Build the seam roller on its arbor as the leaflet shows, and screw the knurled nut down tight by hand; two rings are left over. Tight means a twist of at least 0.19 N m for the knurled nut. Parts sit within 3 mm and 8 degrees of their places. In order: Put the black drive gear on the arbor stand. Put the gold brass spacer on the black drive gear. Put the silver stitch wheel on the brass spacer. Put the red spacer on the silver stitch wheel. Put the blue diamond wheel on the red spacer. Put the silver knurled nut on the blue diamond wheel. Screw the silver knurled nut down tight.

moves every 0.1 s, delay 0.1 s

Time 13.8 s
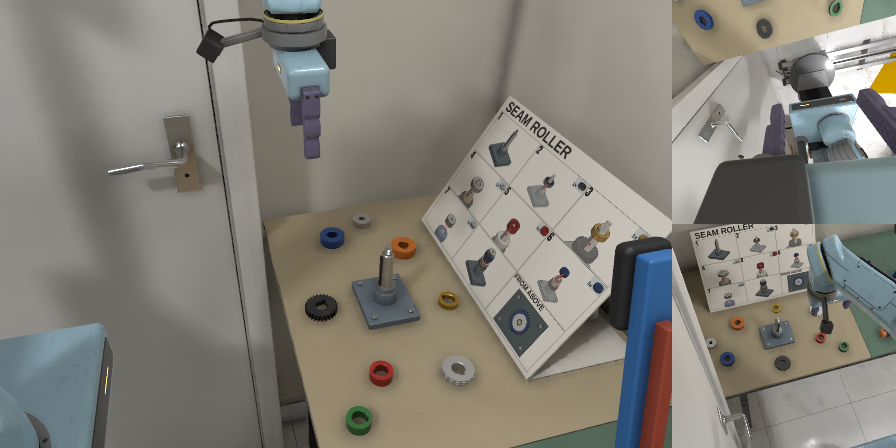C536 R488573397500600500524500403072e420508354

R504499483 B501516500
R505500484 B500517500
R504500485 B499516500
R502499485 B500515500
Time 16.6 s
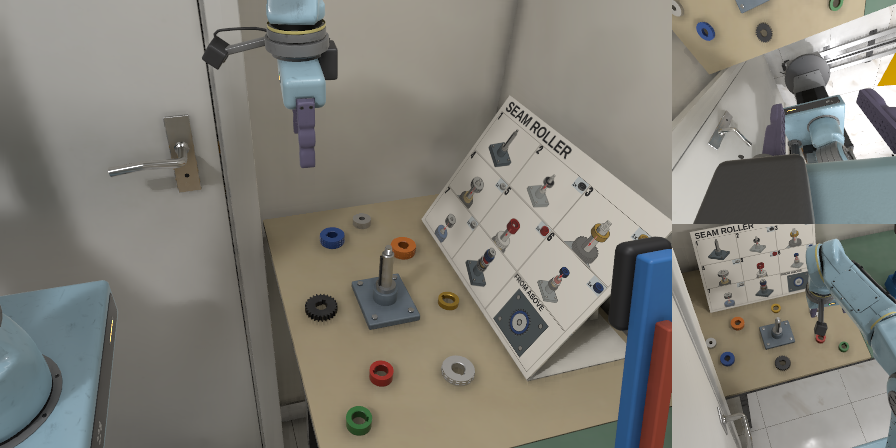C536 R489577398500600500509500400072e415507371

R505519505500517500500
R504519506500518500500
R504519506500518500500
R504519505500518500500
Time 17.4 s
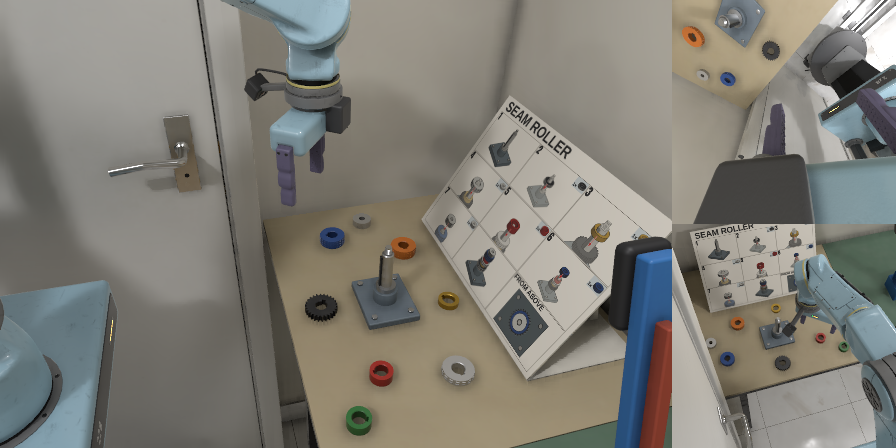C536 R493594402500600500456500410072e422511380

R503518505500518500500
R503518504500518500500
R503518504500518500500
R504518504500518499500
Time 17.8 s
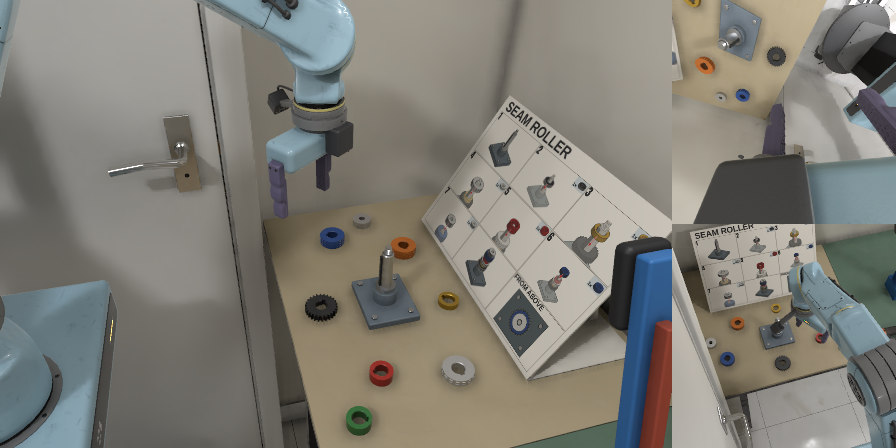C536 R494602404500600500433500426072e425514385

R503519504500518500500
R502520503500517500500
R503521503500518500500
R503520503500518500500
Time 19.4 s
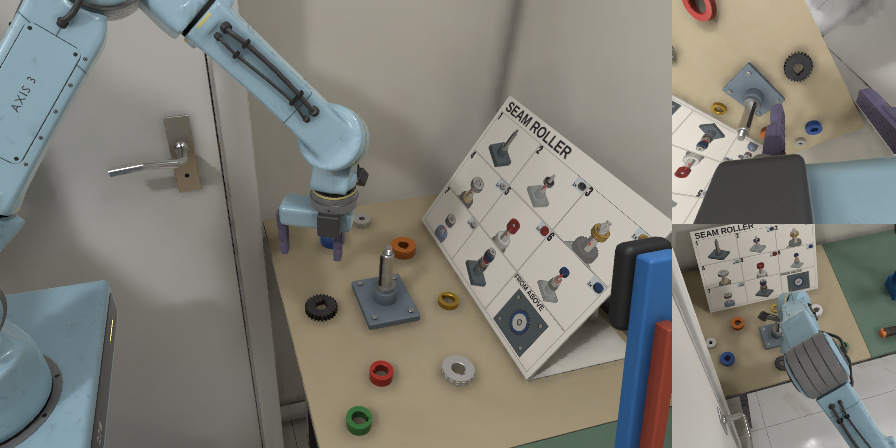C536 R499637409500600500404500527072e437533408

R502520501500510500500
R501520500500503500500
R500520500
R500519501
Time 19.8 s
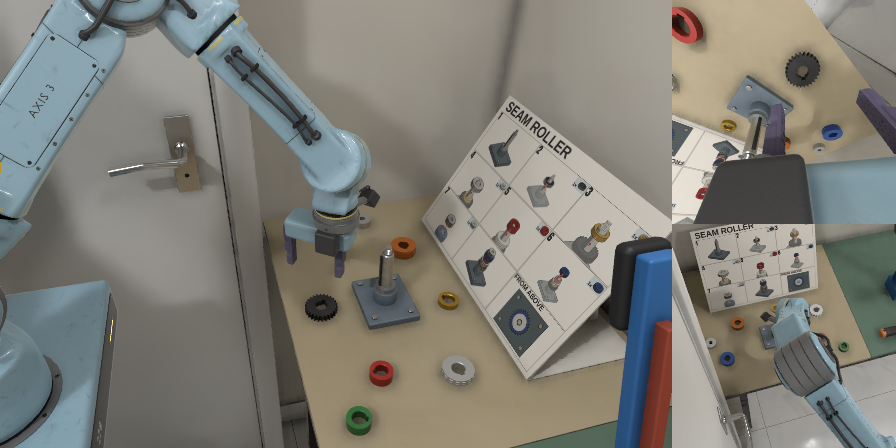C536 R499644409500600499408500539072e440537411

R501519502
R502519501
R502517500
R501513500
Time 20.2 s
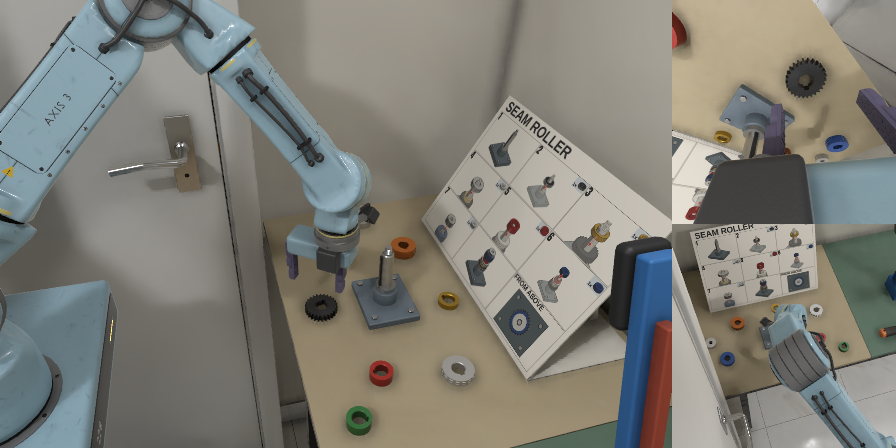C536 R500654410500600499408500539072e445543413

R500508500
R499507500
hold
hold
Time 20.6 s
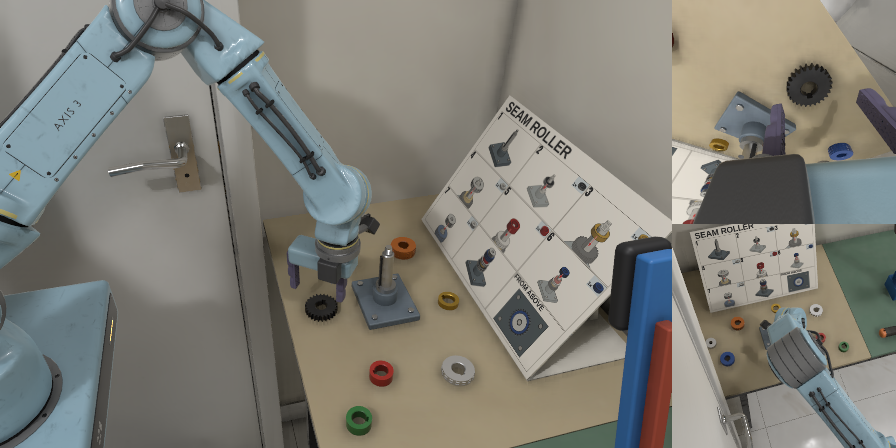C536 R500657410500600500408500539072e446545414

hold
R500502500
R500505500500500500496
R500507501
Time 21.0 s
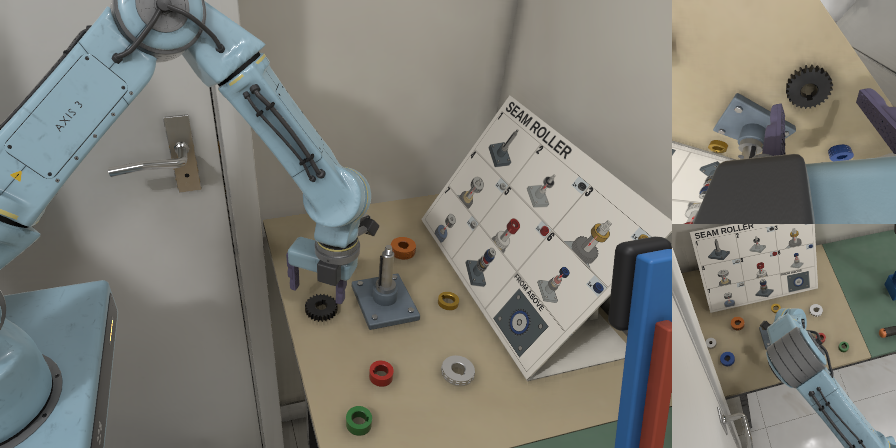C536 R500659410500600499408500539072e447546414

R500508501501500500493
R499511501
R499512501500500500500
R499512502
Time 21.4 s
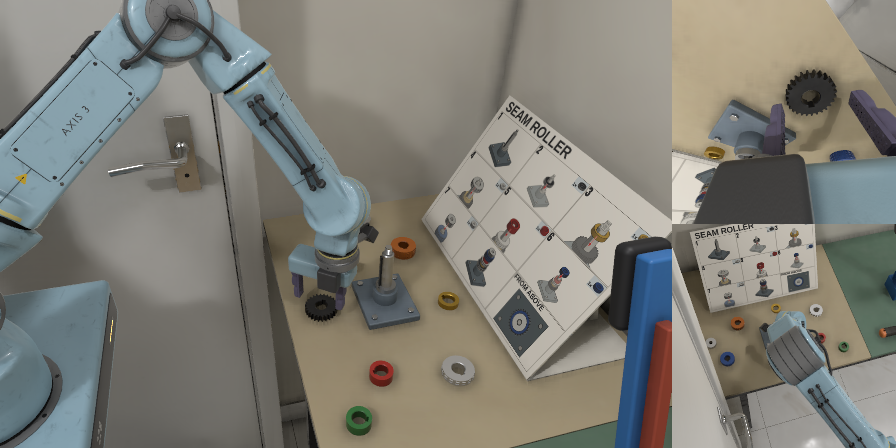C536 R499663410500600500408500539065e449548414

R500509502
R500507501
R500505501
hold
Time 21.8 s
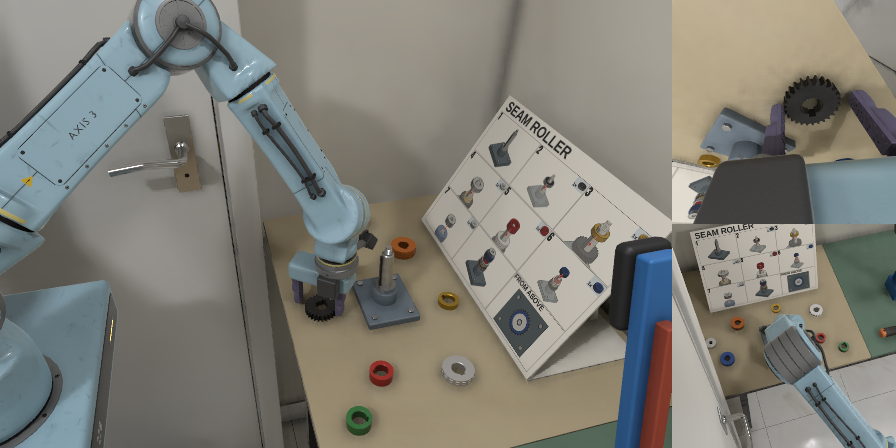C536 R499667411500600500408500539065e450550415

hold
R500500500500500500460
R500500500500500500460
R500500500500500500460
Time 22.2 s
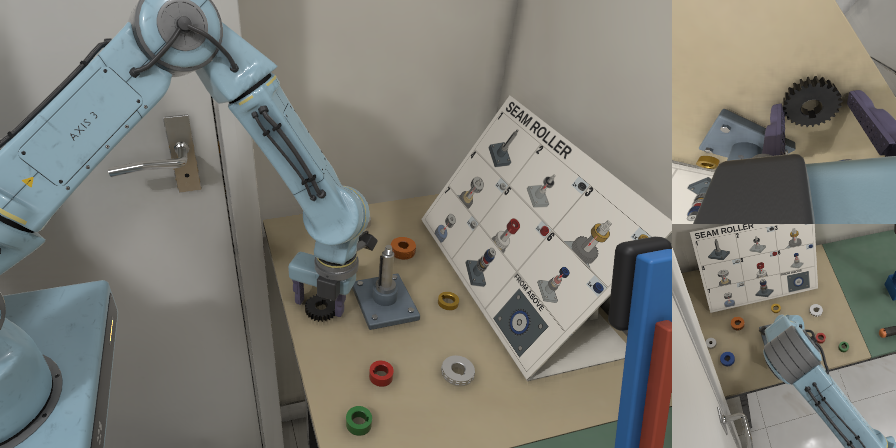C536 R499667411500600500408500539055e450551415

R500500500500500500460
R500500500500500500490
R500500500500500500490
R500500500500500500490
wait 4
R500498500
R500497500
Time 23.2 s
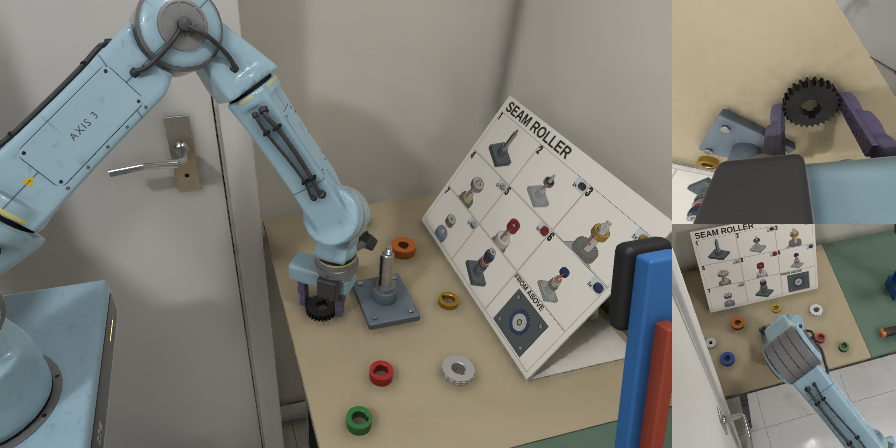C536 R499667411500600500408500539054e450551415

R500494500
R500491500
R500489499
R499487499500498500500
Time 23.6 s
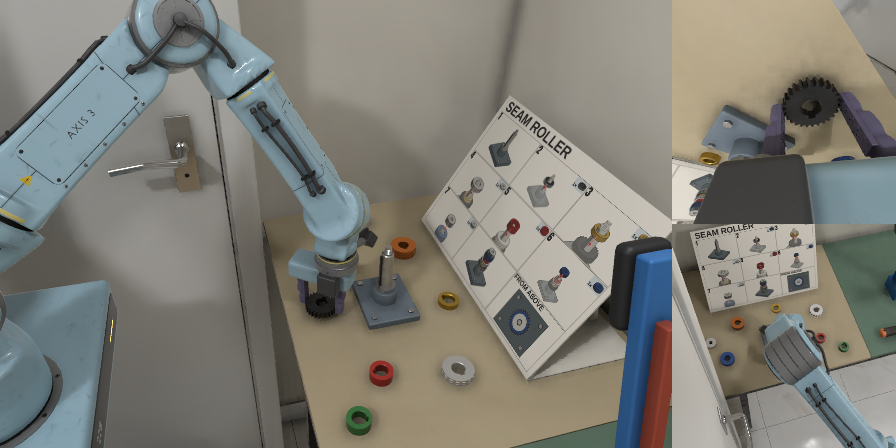C536 R499664411500600500408500539054e449548415

R500486499500491500500
R500486500500485500500
R500487500500483500500
R500487501500482500500
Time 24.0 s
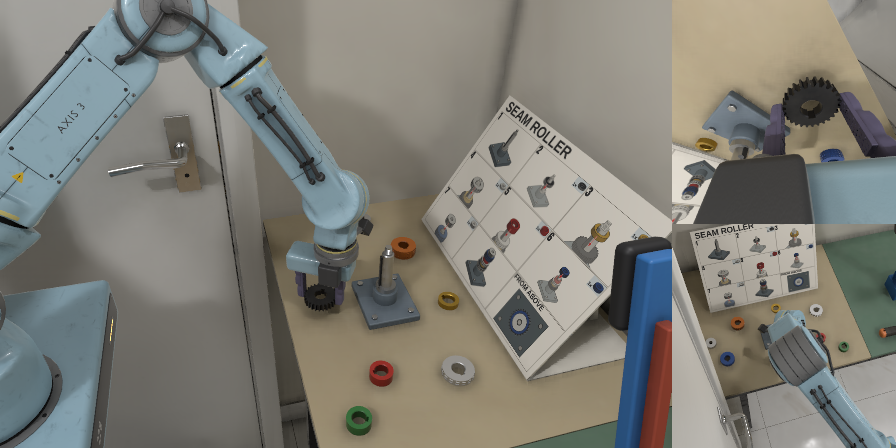C536 R499658411500600500403500524054e447543412

R500487501500482500500
R500488500500483501500
R500488501500483501500
R501487502500482500500
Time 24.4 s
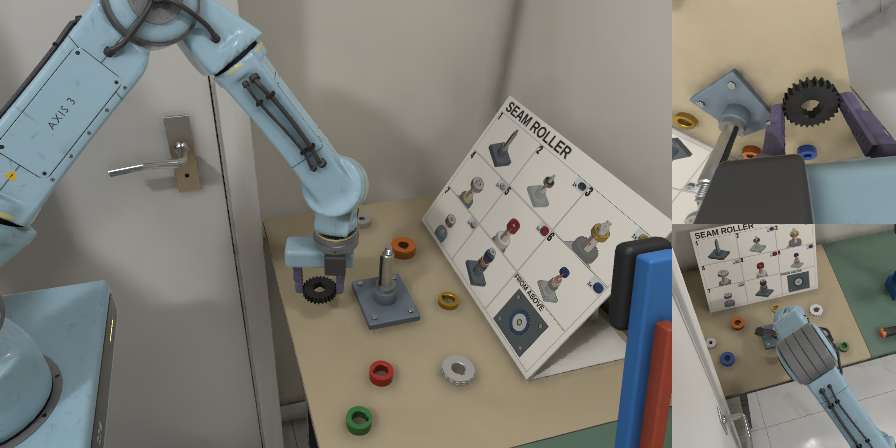C536 R499653411500600500400500497054e446539408

R502486502500482500500
R502486502500482500500
R501486502500482500500
R500486502500482500500
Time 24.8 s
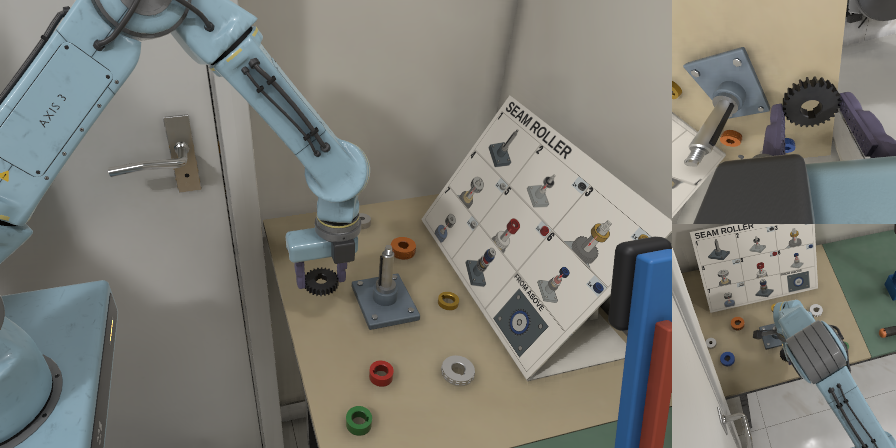C536 R500648412500600500404500473054e445536405

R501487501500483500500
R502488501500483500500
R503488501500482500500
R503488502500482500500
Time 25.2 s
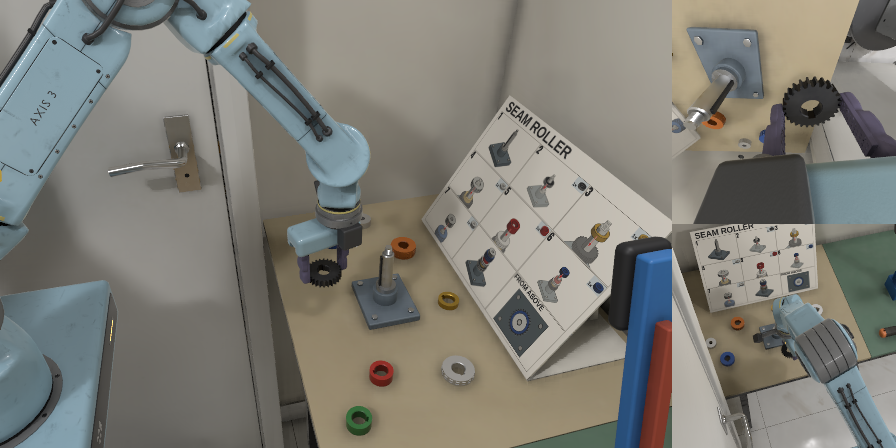C536 R500641412500600500417500445054e444532400

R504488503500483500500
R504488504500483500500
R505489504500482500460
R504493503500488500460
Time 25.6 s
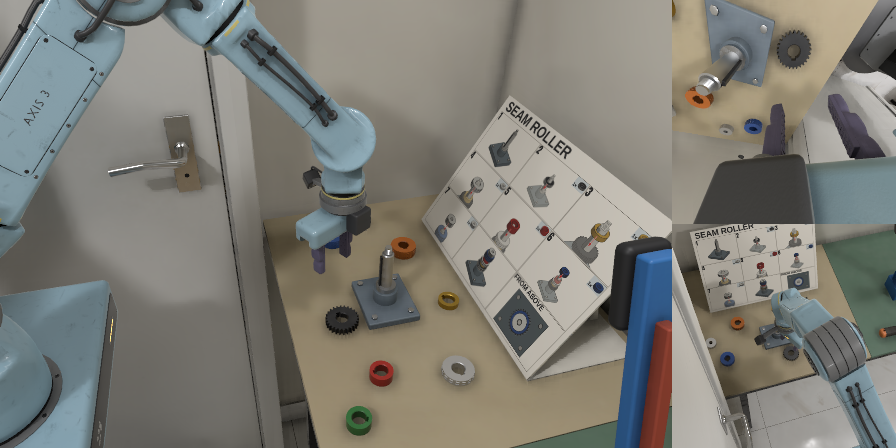C536 R502636414500600500434500425044e444530396

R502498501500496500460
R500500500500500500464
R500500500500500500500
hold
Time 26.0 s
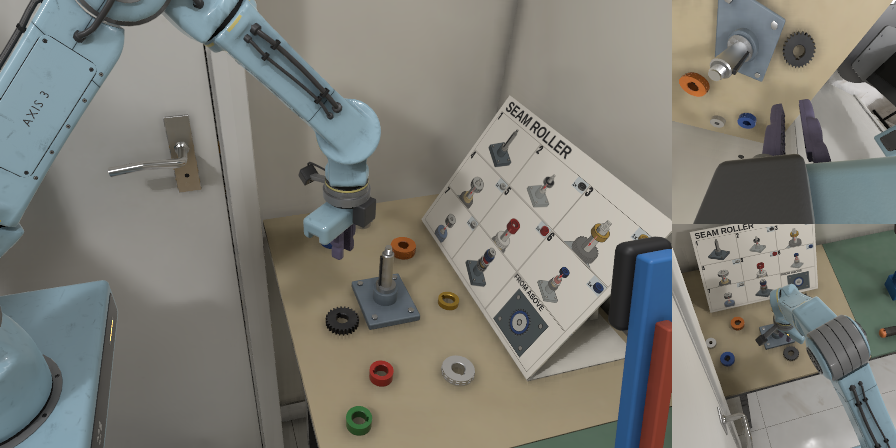C536 R503635414500600500440500420002e444530396

R500500500500500500537
R500503500500498500500
R501506500500496500540
R501511499500493500540
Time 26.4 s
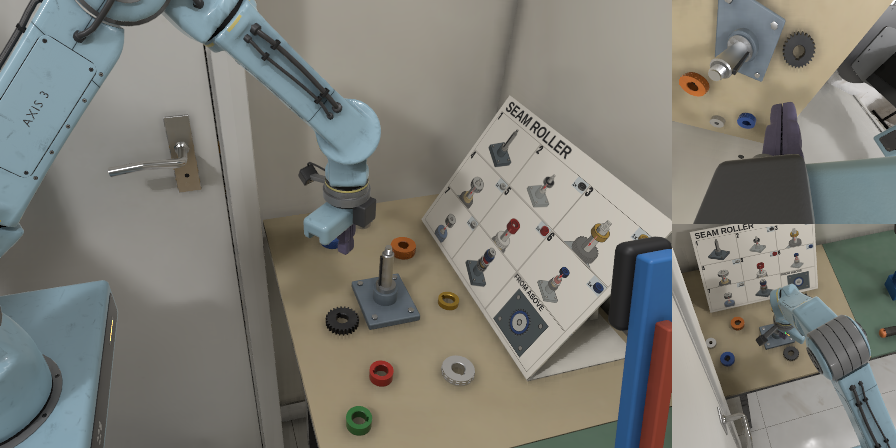C536 R503636414500600500442500419010e445530396

R501514498500490500540
R502519498500487500536
R502522499500485500500
R502524498500485500500
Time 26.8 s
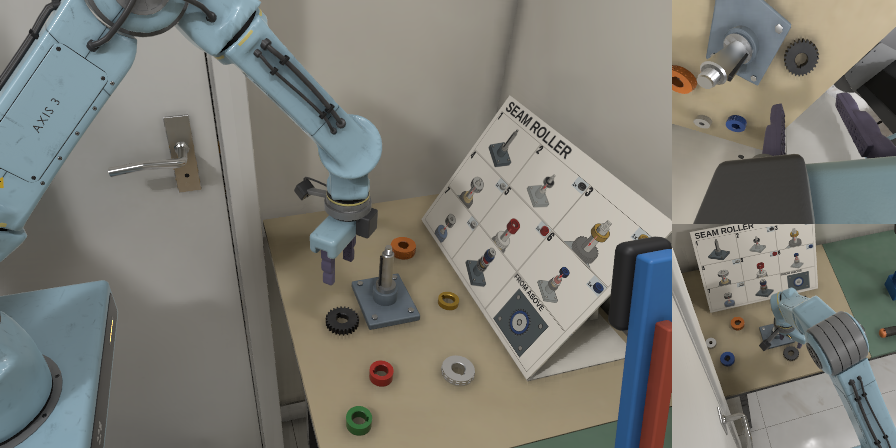C536 R504643414500600500456500410066e450534396

R501524498500486500500
R501525498500491499500
R501526499
R500522499500500500500
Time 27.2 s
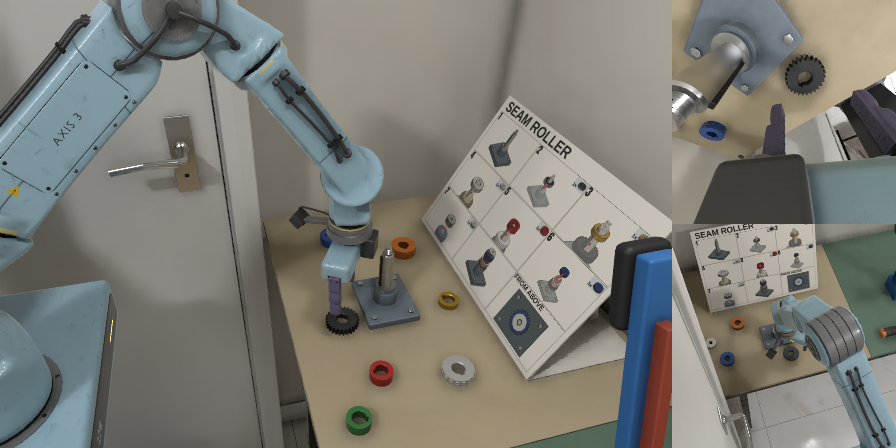C536 R504654413500600500472500404066e456540396

R500518499
R500513500
R500510501
R500506500
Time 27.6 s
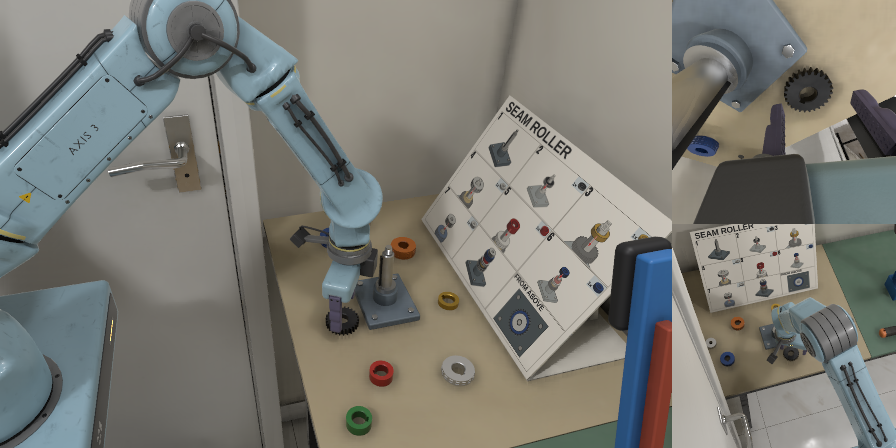C536 R504661413500600500471500404066e459544397

R500502500
hold
hold
R500501501
R500502501
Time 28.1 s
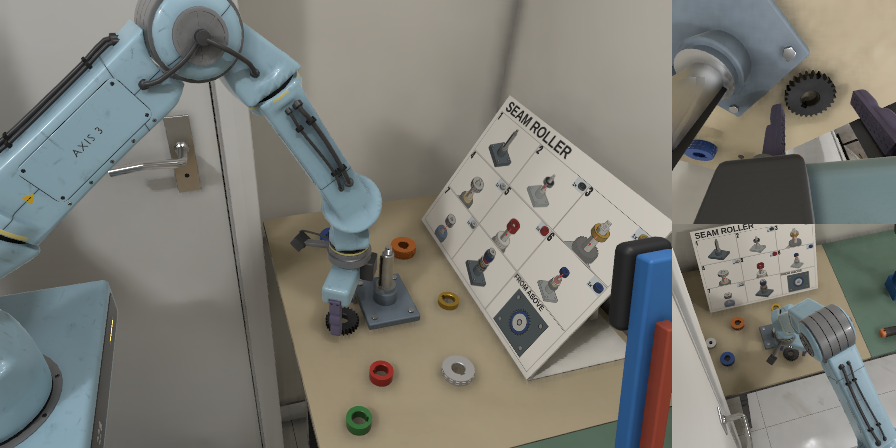C536 R504662413500600500471500404066e460545397

R499505501
R498507500
R498508500
R498507501
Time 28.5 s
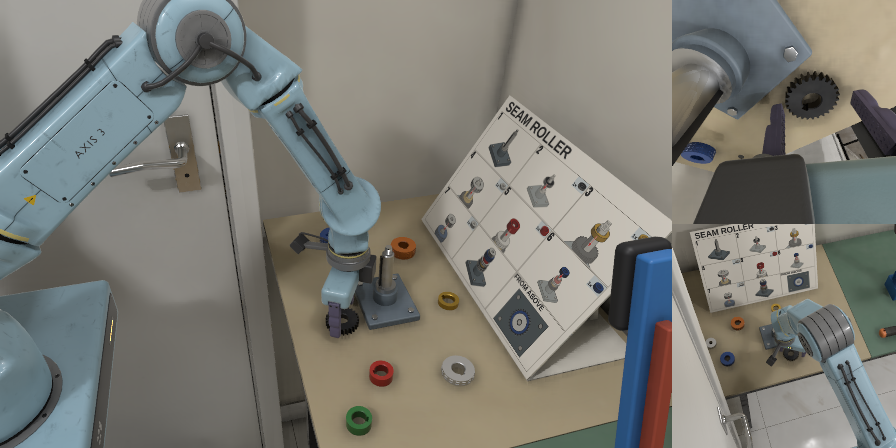C536 R504664413500600500472500404066e460546398

R499506501
R499504500
R500502500
hold
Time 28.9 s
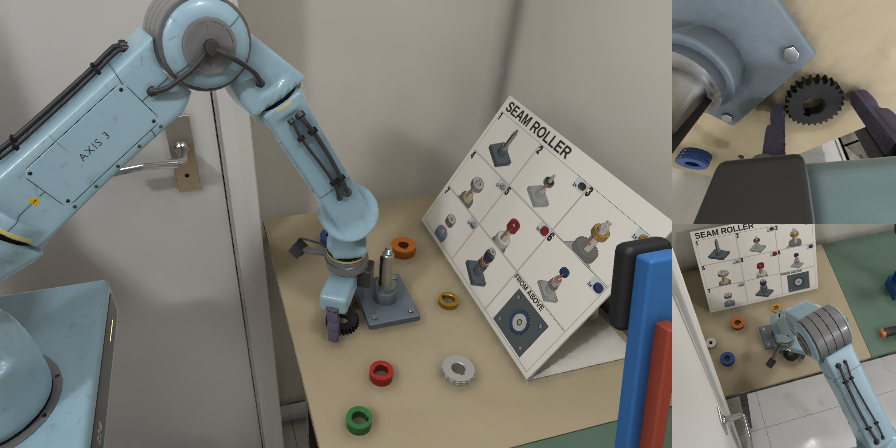C536 R503667413500600500471500404066e461547399

R500500500500500500460
R500500500500500500460
R500500500500500500460
R500500500500500500460
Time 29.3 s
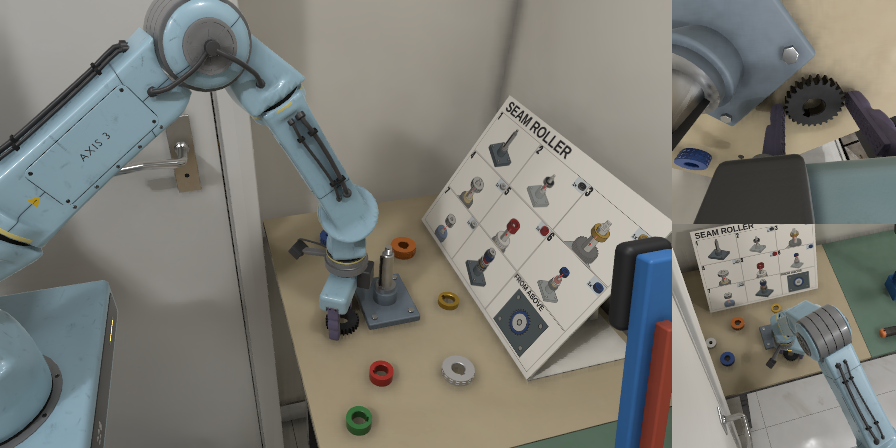C536 R503667413500600500471500404056e461547399

R500500500500500500490
R500500500500500500490
R500500500500500500490
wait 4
R500499500
R500497500
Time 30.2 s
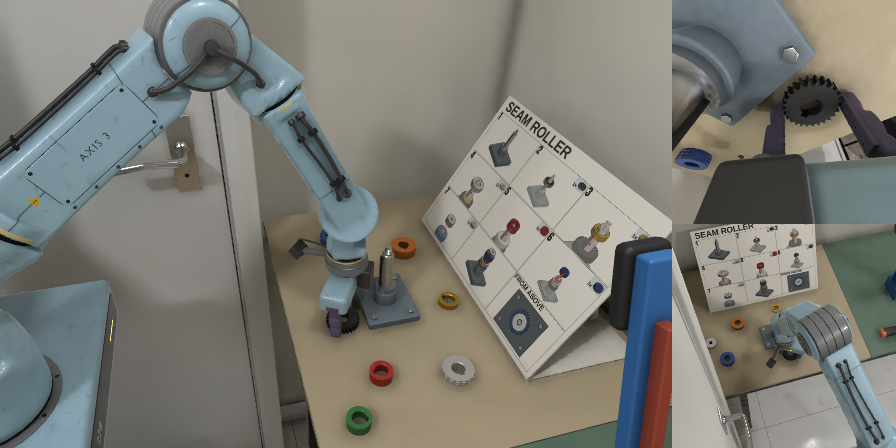C536 R503667413500600501471501404055e461547398

R500494500
R500493500
R500494501
R500494501
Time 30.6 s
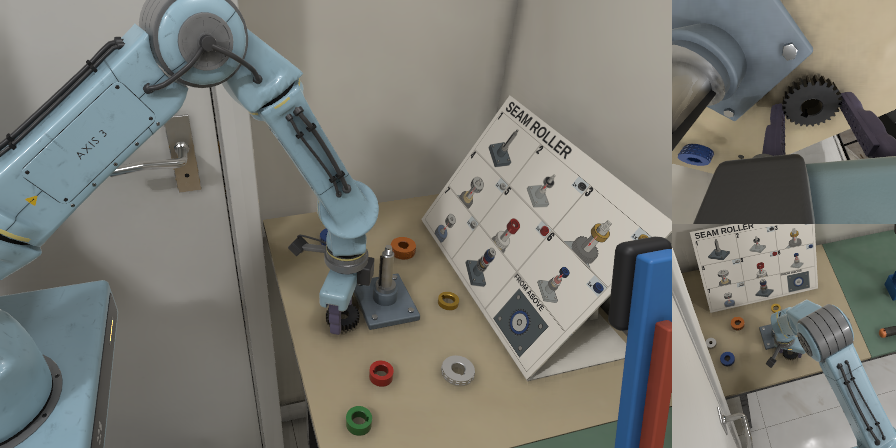C536 R503664413500600501471501404055e460546398

hold
hold
hold
hold
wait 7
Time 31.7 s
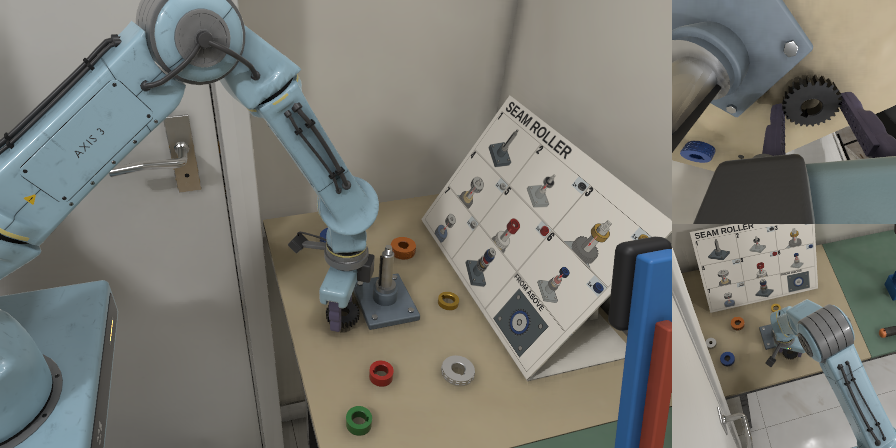C536 R503664413500600501471501404055e460545398

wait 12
R500498500
R500497500
R500496500
R500495499
R500493500
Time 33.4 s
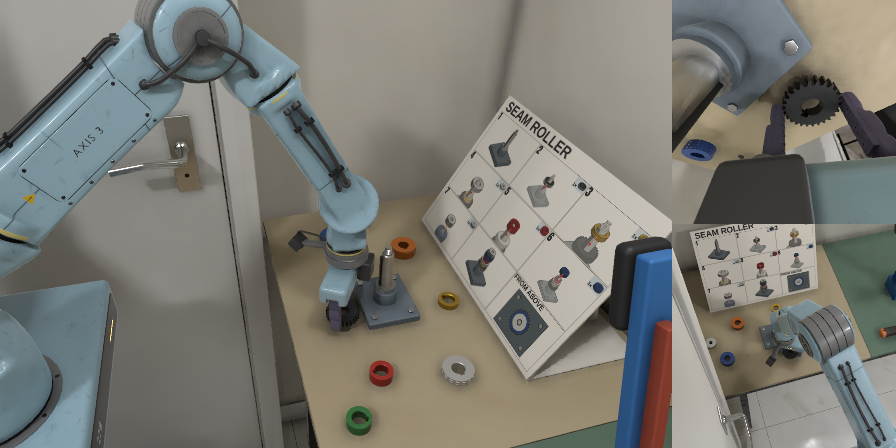C536 R503662413500600501471501404055e459544398

R501491501
R500490501
R500491499
R500492499499498501500
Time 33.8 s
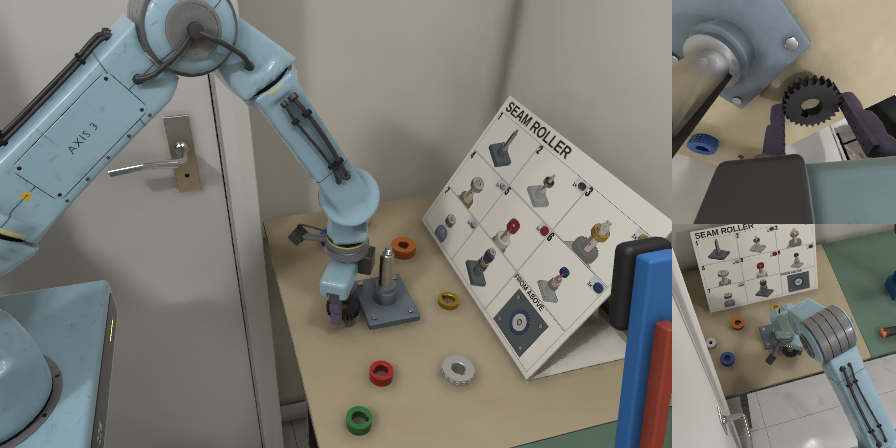C536 R503659414500600501471501404055e457542397

R500492499499496501500
R500491499500493500500
R500490498500492500500
R500491499500492500500
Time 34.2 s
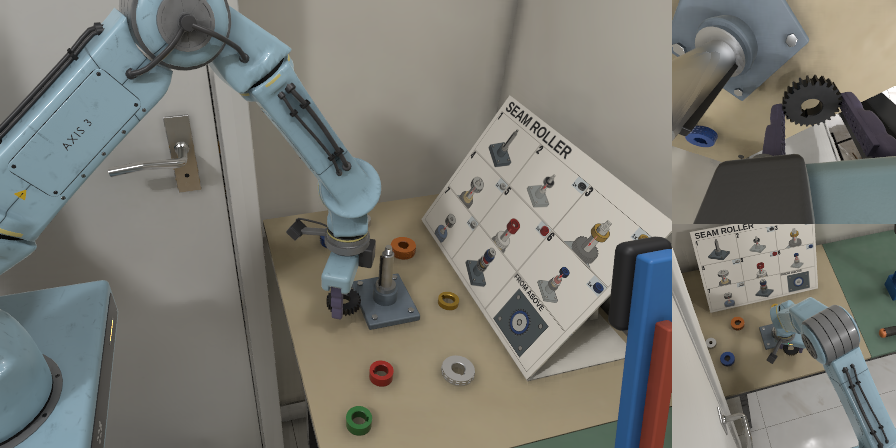C536 R503655413500600500479500402055e456539395

R500492501500491500500
R500492501500491500500
R500491501500492500500
R500491500500492500500
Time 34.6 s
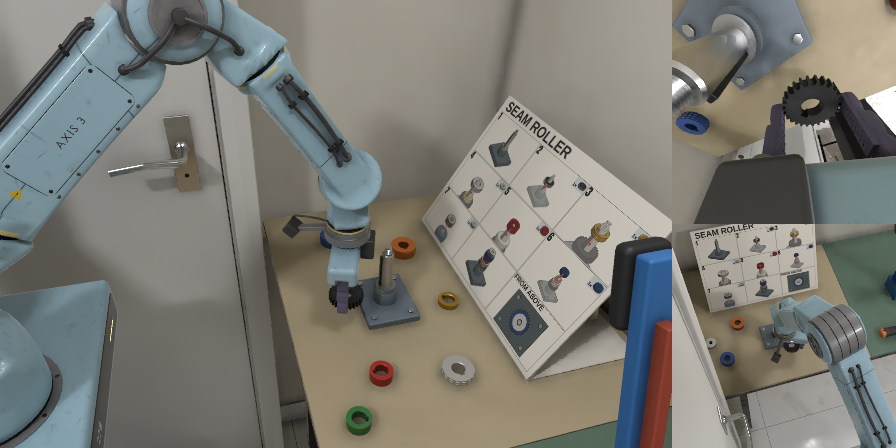C536 R503652413500600500492500400055e455537393

R500491500500491500500
R501491500500491500500
R501491501500491500500
R500492501500492500500
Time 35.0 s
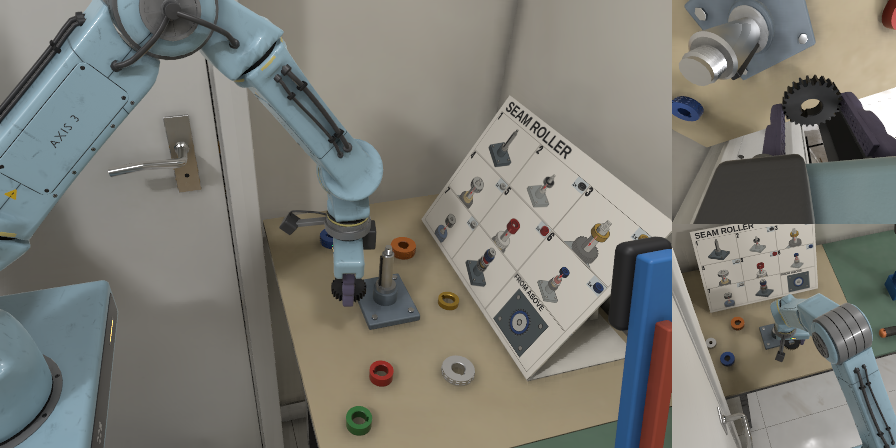C536 R504648413500600500505500400055e454535391

R500492501499492500500
R500492500499491500500
R500492501500491500500
R500492501500492500500
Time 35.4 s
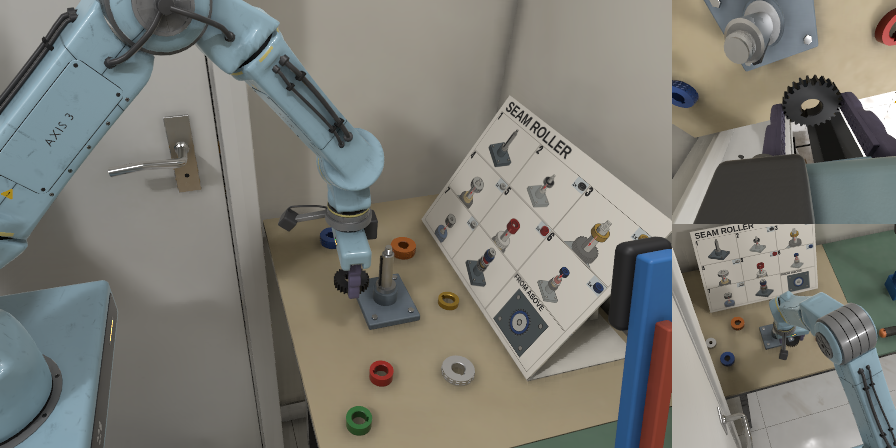C536 R504644414500600500519500402055e453533390

R500492501500492500500
R500492501500492500500
R501492500500491500500
R501492501500491500500
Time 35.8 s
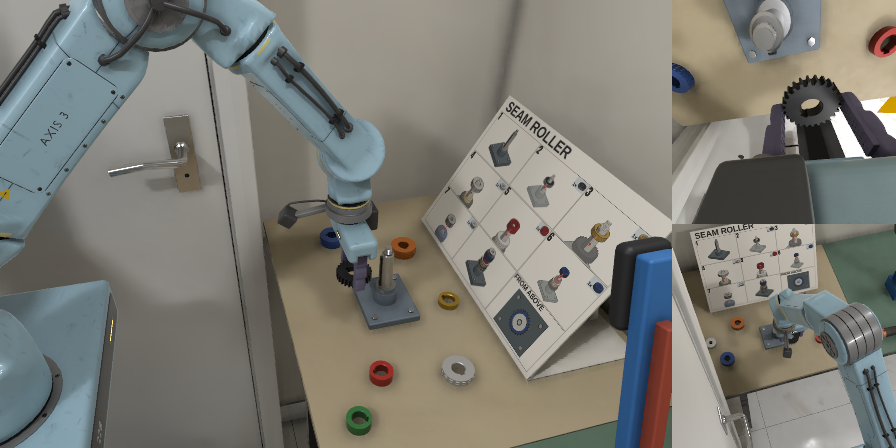C536 R504641414500600500531500405055e453532388

R501492501500492500500
R502491501500492500500
R502490502500491500500
R502491502500491500500
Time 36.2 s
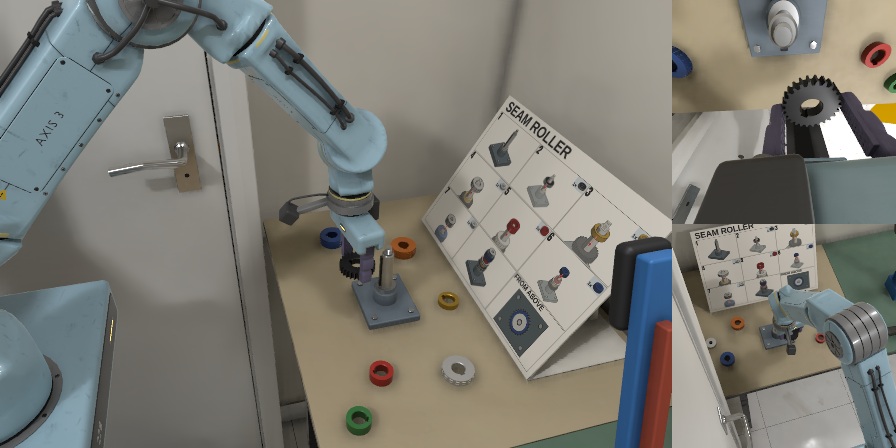C536 R505637414500600500543500410055e452530386

R503491502500491500500
R504491502500492500500
R505491502500492500500
R505494503500491500500
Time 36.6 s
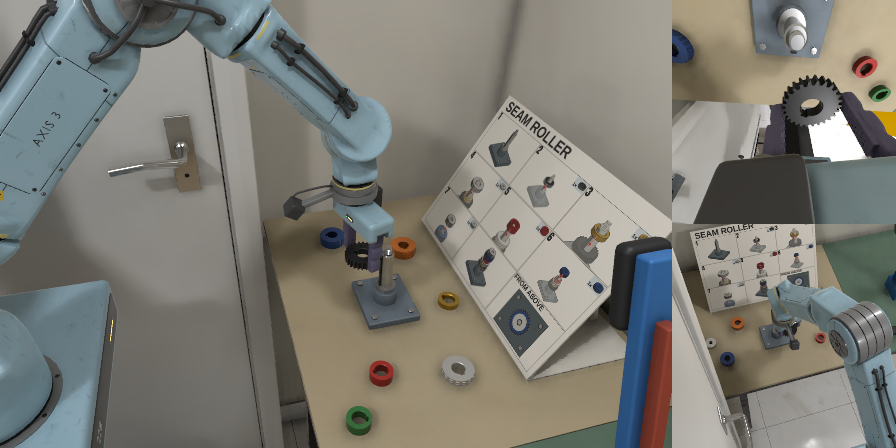C536 R506634415500600500554500416055e452530384

R505496503500491500500
R505498503500492500500
R505498503500492499500
R506499504500492499500
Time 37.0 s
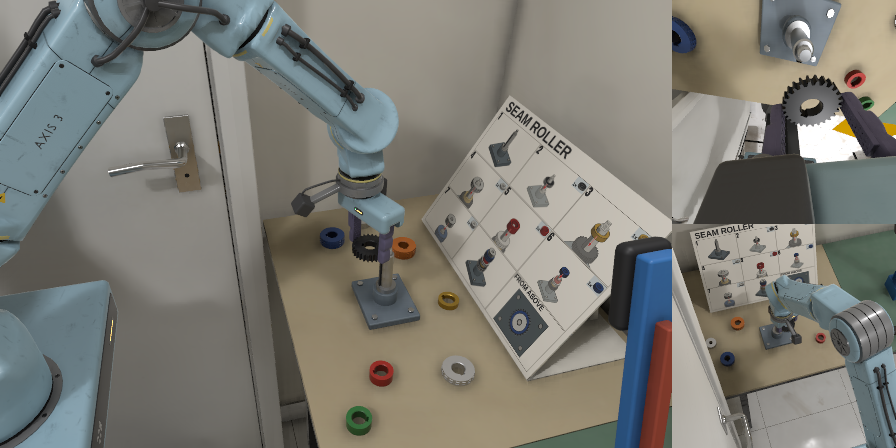C536 R508632417500600500565500424055e453531384

R507498505500491500500
R508499505499491500500
R508499505500491500500
R507500505500491500500
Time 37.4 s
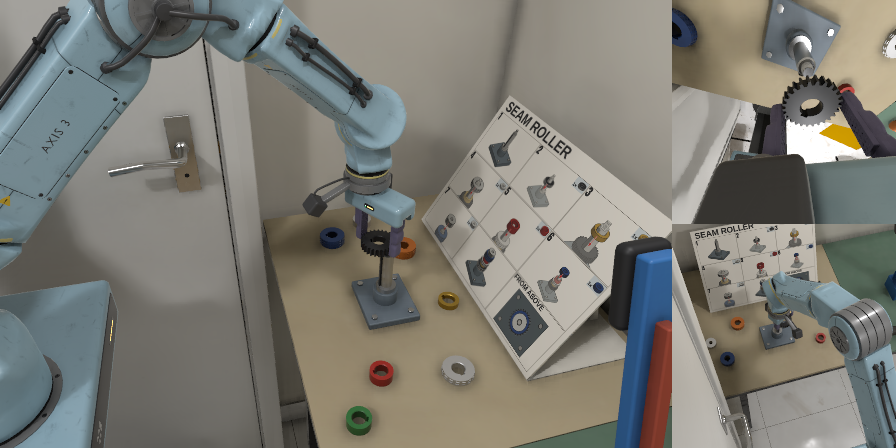C536 R511632418500600499573500432055e455532384

R506501503500492500500
R505502503500494500500
R505501503500495499500
R503501502
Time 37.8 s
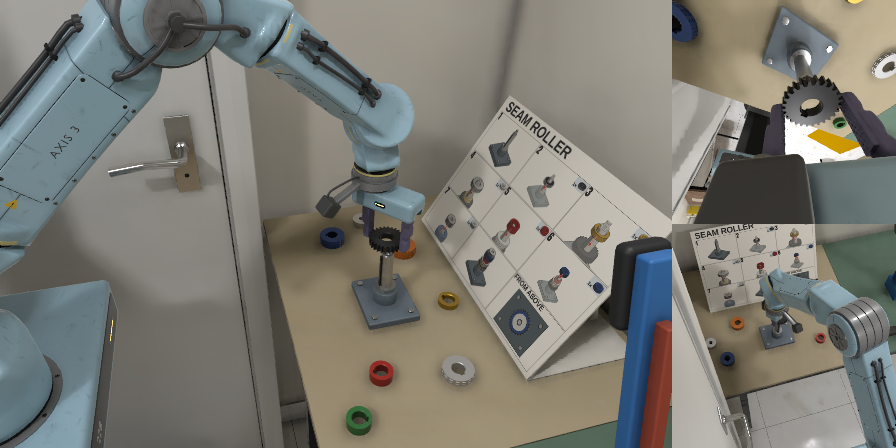C536 R514632420500600500582500442055e458535384

R502501501500499500500
hold
hold
R500499500
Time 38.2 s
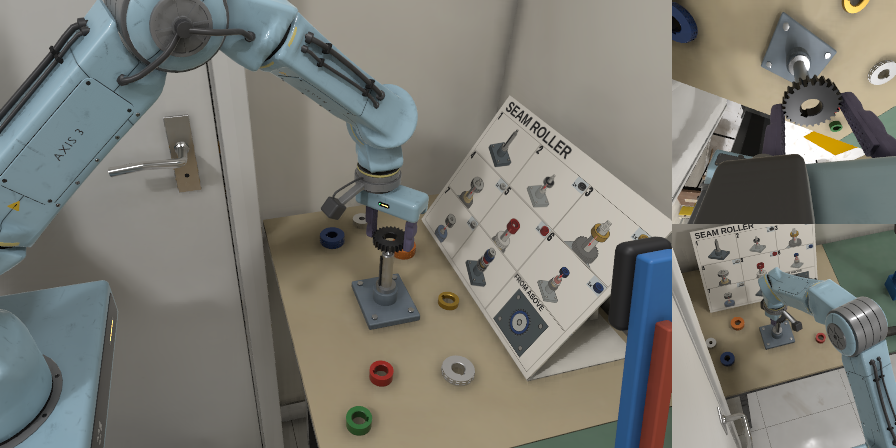C536 R515633421500600500583500444055e458536384

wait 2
R500501500
R500502500
R499504500
R499505500
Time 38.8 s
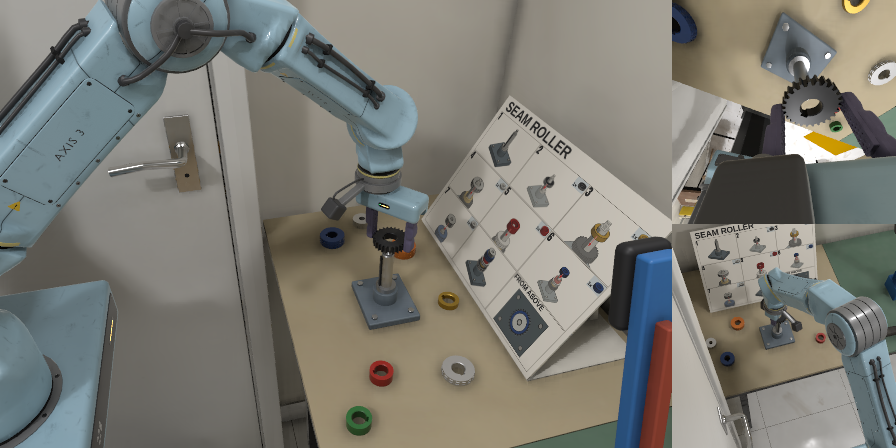C536 R515634421500600500583500444055e459536384

R499505501
R499504501
R499503500
R499504499
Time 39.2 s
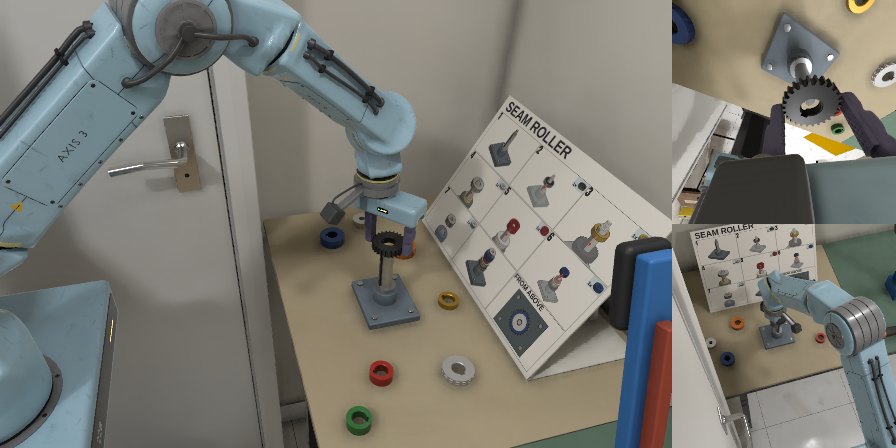C536 R514636421500600500583500444055e459537385

R500504499
R500502499
hold
hold
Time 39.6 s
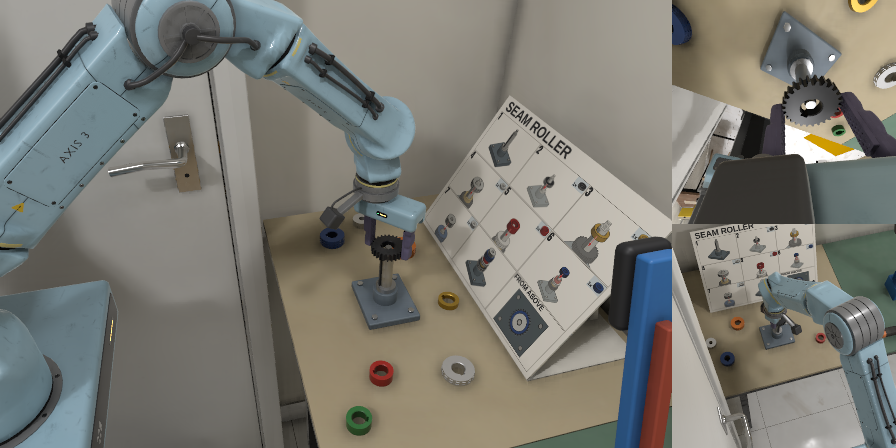C536 R514637421500600500583500444055e460537385

R500500500
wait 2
R500500500
R501501501
R500502501
R499502501
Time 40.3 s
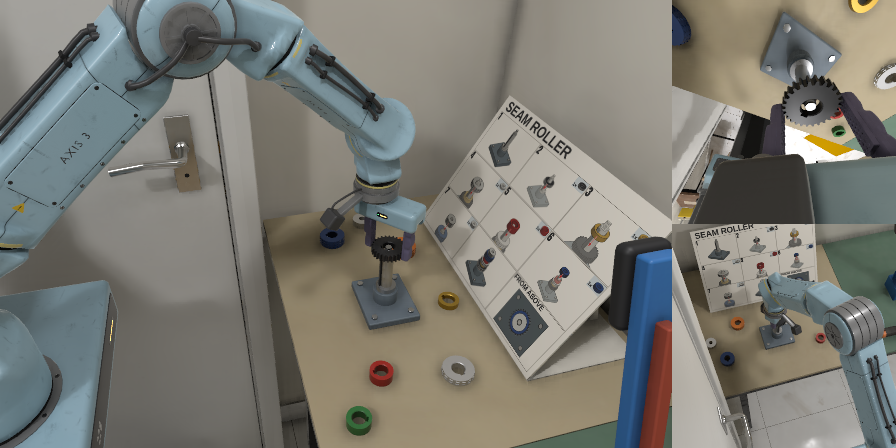C536 R514638421500600500583500444055e460538385

R499502500
R500502500
hold
R500501499
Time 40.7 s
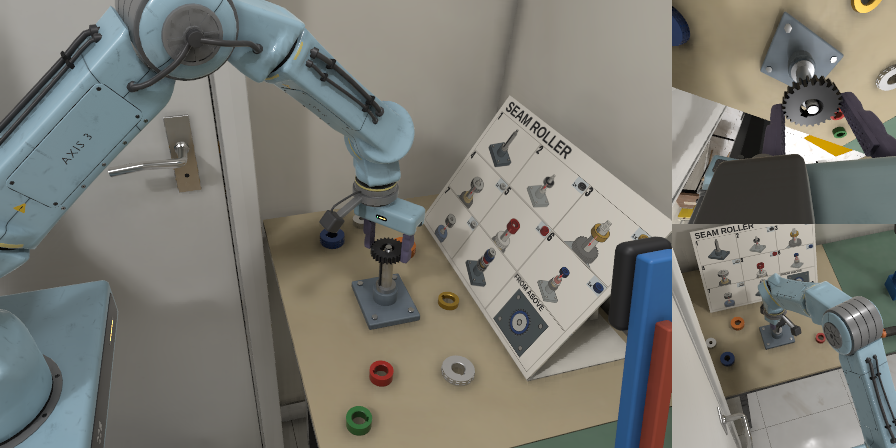C536 R514639421500600500583500444055e460538385

R500502499
R500503500
R500503500
R500502500
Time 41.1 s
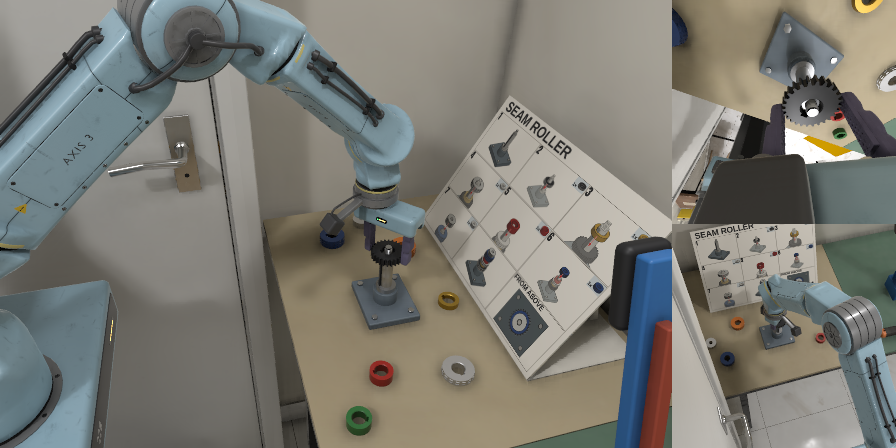C536 R514640421500600500583500444055e461539386

R501502500
R501502500
R500502500
R500504500
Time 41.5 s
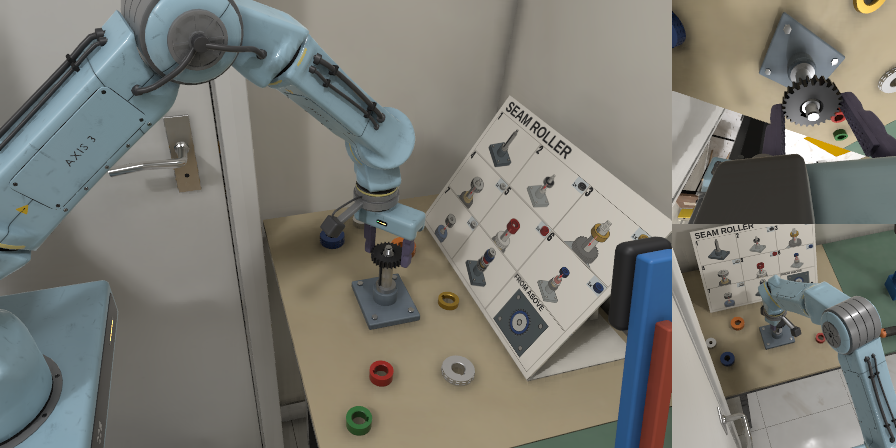C536 R514641421500600500583500444055e461539386

R500505500
R499505499
R499505499
R500505500
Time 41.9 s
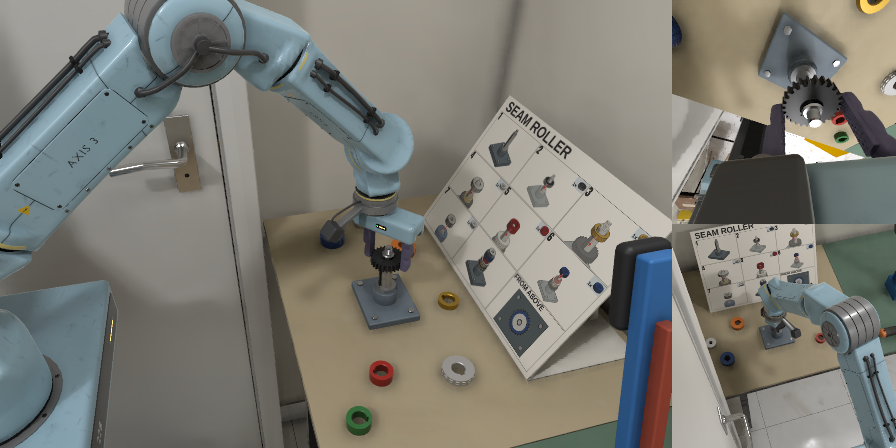C536 R514644421500600500583500444055e462540386

R500504500
R501504500
R501504500
R501504500
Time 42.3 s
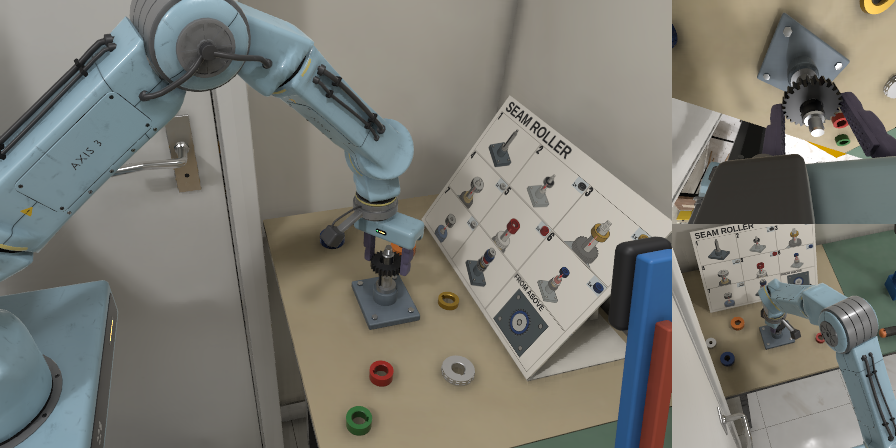C536 R514646421500600500583500444055e463542387

R500504500
R500505500
R500505500
R500505500
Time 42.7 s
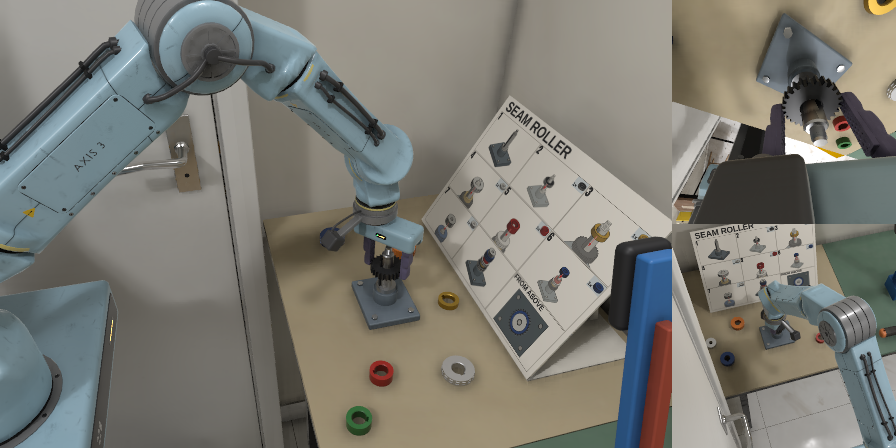C536 R514648421500600500583500444055e464543387

R499505499
R499505499
R500505500
R500505499
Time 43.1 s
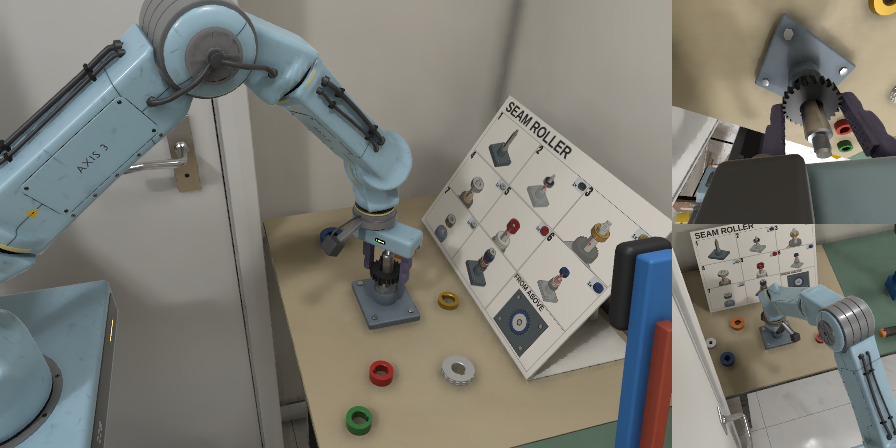C536 R514651421500600500583500444055e465544387

R500503500
R500501500
hold
hold
